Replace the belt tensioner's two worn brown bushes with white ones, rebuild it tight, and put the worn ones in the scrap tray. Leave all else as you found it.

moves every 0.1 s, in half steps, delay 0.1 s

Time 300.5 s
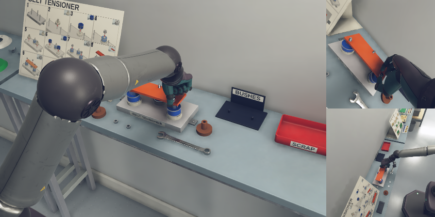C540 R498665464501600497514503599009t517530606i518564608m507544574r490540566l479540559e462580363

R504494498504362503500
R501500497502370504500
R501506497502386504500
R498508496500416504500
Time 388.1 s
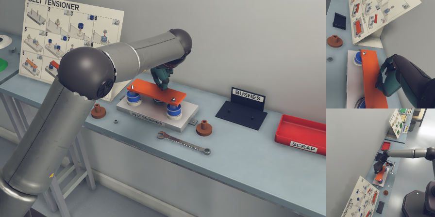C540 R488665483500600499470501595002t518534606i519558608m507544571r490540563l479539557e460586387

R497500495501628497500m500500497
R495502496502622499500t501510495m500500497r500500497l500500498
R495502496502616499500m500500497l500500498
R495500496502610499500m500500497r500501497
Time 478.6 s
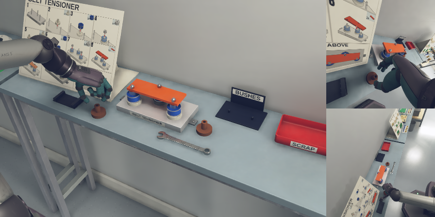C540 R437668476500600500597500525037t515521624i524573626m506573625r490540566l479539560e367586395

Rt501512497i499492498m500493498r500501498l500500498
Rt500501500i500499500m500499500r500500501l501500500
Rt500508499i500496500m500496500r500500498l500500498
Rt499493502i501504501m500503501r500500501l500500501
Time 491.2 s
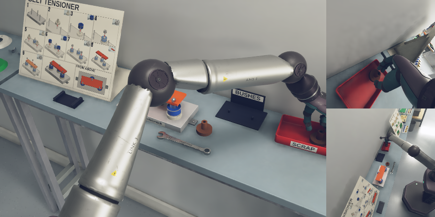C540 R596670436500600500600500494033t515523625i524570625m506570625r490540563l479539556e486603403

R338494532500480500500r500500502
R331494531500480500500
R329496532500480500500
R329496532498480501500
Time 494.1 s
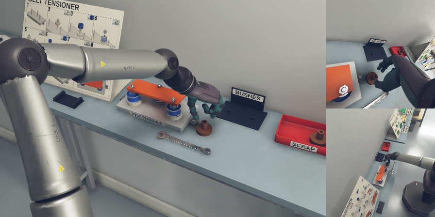C540 R520670451500600500597500524032t515523625i524570625m506570625r490540566l478539559e431582391

R503540496
R501534497
R501526497
R501516497
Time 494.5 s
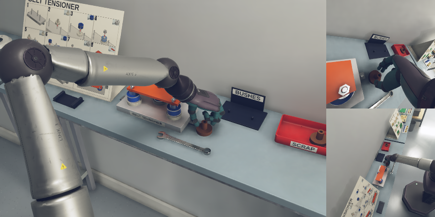C540 R521676451500600500597500524032t515523625i524570625m506570625r490540566l478539559e431584393

hold
hold
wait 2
Rt500506500i500496500m500495500
hold
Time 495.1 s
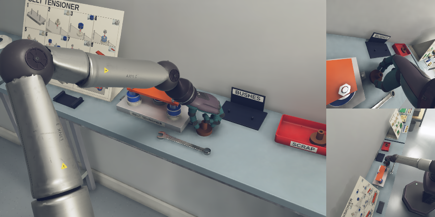C540 R521677451500600500597500524032t515523625i524570625m506570625r490540566l478539559e431584394

Rt500505500i500496500m500495500
Rt500505500i500496500m500494500
Rt500504500i500496500m500495500
Rt500505500i500496500m500494500
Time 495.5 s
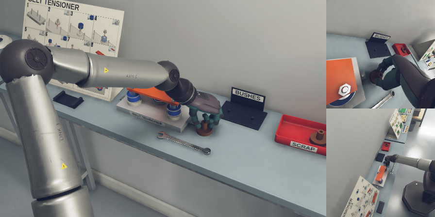C540 R521677451500600500597500524020t515530625i524565625m506564626r490540566l478539559e431584394

Rt500505500i500495500m500494500
Rt500500499i500495500m500499499
Rt500500499i500495500m500500499
Ri500495500
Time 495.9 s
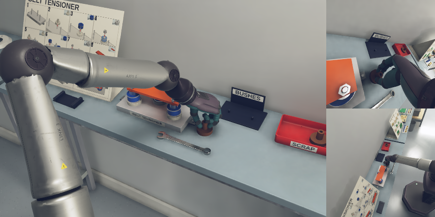C540 R521677451500600500597500524012t515532625i524560625m506560626r490540566l478539559e431584394

Rt501505499i500500499m500497499
Rt501511498i499498499m500495499r500501498l501500499
Rt501510498i499499499r500500497l501500497
Rt501509498i499497499m499495498
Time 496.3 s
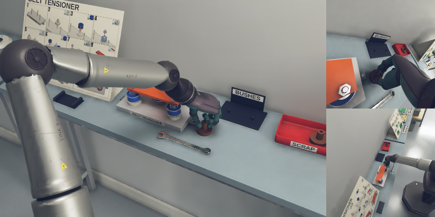C540 R521677451500600500597500524011t515533624i524558625m507559625r490540565l479539559e431584394

R501496497i499496498r500500497l501500497
R501490497r500500497
R501482497m500495498r500500497l500500498
R501474497i499496499r500500497l500500498
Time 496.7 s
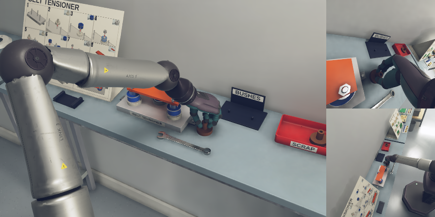C540 R521676451500600500597500524010t515534624i524559625m506559625r491540561l479539555e431584393

R501466497
R501458497t500509497r500501498l500501498
R501460497
hold
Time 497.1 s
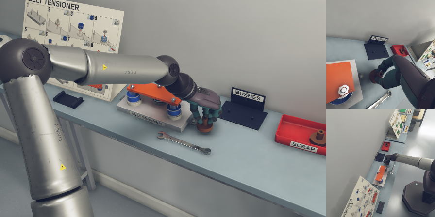C540 R521671450500600500597500524010t515534624i524559625m506559625r491540558l479540553e431582391

Rr499501498l500501499
R501494497
hold
Rt501508498r500502499l500501499
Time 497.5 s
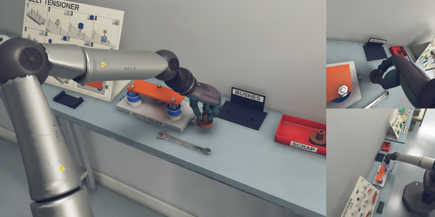C540 R521669451500600500597500524010t515534624i524559625m506559625r490541557l478541552e431582390

R505496497
R527486495500502500500
R556478490500508500500
R598478484501514502500
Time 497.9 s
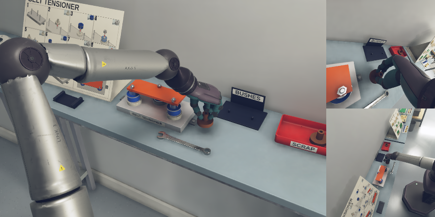C540 R523668450500600500597500524010t515534624i524558625m506559625r490543556l478542551e433581391

R632486479501520502500
R653494477500522500500
R663496474500524500500
R667498472500524500500
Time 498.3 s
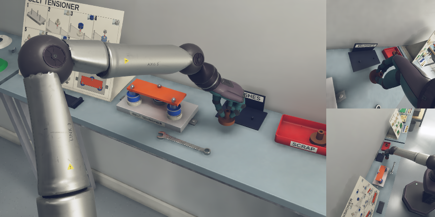C540 R543666448500600500599500514010t515534624i524558625m506559625r490543556l478542551e447585398

R667498472500524500500t501510497i499495498m500494497
R663500474502524499500t501511497
R651502476502522499500t501512496i499494498m500493497
R625506479502518499500t501508498i499497499m500495498
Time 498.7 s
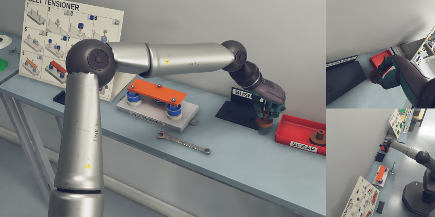C540 R566666445499600499600501502009t515534624i524558625m506558625r490543556l478542551e462592403

R591514483502514499500t501509497i499496499
R555524489e546542514
R526532493t501508498
R510538497
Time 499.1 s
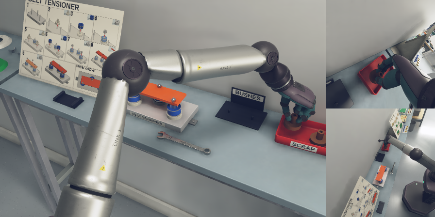C540 R583668442499600500600501493010t515534624i523558625m506559625r490543556l478542551e476600406

R501538497
R499534498
R499526498
R499516498
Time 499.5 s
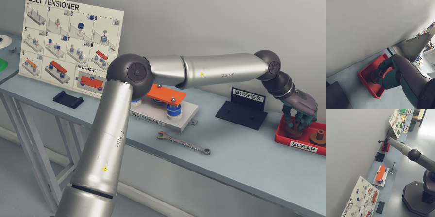C540 R584674442500600500600500492010t515533624i523558625m506558625r490543556l478542551e477603407

hold
hold
hold
hold
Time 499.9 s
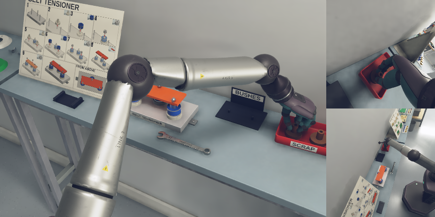C540 R584676442500600500600500492010t515533624i523558625m506558625r490543556l478542551e477604408

hold
R499498498t501507498i500498499m500496498
R499496498t500502500i500499500m500499500
R499494498t500499500i500501500m500501500
Rt500497500i500503500m500503500
R501488497t500495500i500505500m500505500
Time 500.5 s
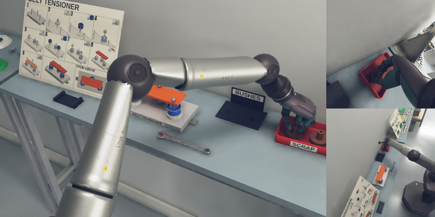C540 R584676442500600500600500492013t514532625i524560625m506560625r490543556l478542551e477604408

R501482497t500486500i500516500m500516500r500498504l500498504
R501472497t500488500i500513500m500513500r500499504l500499503
R499460498t501493500r500498507l501498506
R499434498l500500503
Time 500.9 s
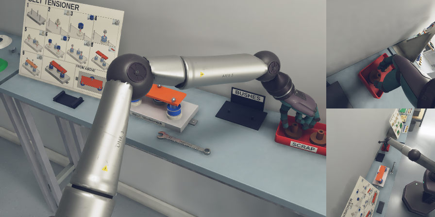C540 R584673442500600500600500492039t514520625i524573625m506574625r490541559l478540554e477603407

R495410496r500500504l500500503
R482386487r500500502l500500502
R462372475r500500502
R431376460
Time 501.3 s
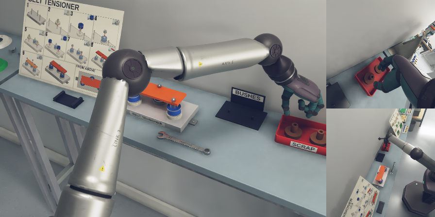C540 R582656441500600500600500493040t515519625i524574625m506575625r490540565l478540558e474595403

R406392443r500500501l501500501
R391412436e396420445
R391426436l500499501
R406440443
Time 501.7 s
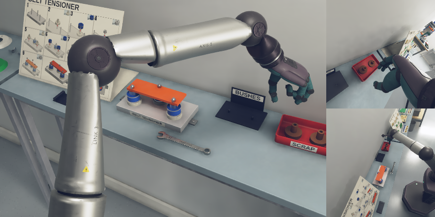C540 R569642433501600501600500493040t515519625i524574625m506575625r490540566l479540559e463585396

R426454455
R454472470
hold
hold
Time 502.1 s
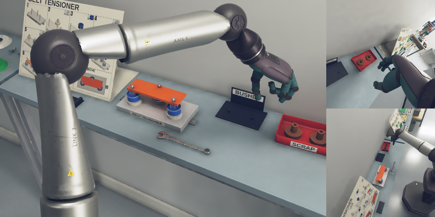C540 R558634427500600501600500493040t515519625i524574625m506575625r490540566l478539560e450577387

R498498496498500501500
hold
hold
hold
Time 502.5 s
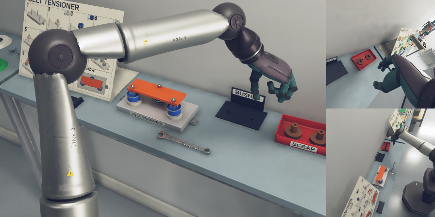C540 R557634426500600500600500493040t515519625i524574625m506575625r490540566l478539560e450577387

hold
hold
hold
hold
